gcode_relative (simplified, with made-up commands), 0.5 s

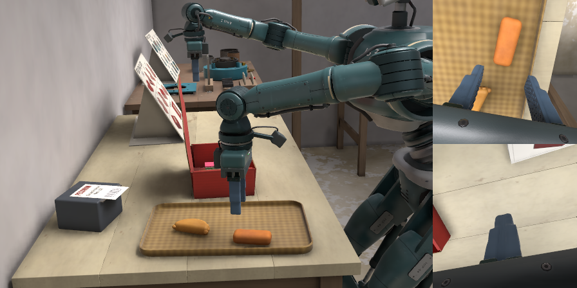R 550 -374 231, 0 0 -100, -3 -100 0, 0. L 489 353 96, 0 0 -100, 25 97 0, 55. Base. Camera 579 1367 538, -5 -95 -30, -100 6 -4

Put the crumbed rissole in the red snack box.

T2 G91 G1 X-22.4 Y2.2 Z-63.3 A0.0 B0.0 C-0.9 S49.1
